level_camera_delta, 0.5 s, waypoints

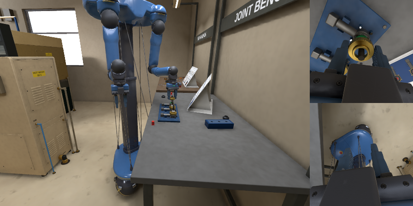R -198 276 794, 0 100 0, -94 0 -34, 38. L 146 335 1162, 0 100 1, 94 0 34, 50. Base. Camera 424, 0 31 95, 100 0 0

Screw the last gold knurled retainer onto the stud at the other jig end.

R500501499500500498500 L500536500500500500490 B500500500
